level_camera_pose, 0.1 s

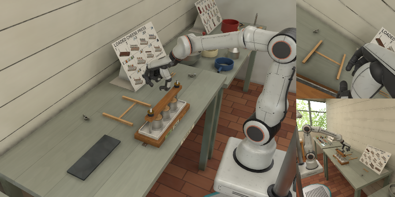R 42 782 1237, -3 100 -2, -82 -1 57, 20, tips 24 38 155, 24 95 157, 9 62 105, -14 57 94, -30 56 85. Camera 1772, 0 56 83, 100 0 0
R510695559497600498418499557020t500500500i500500500m500500500r500500500l500500500

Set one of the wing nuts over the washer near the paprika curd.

R513696573497600500425498566019t500499500r499500500
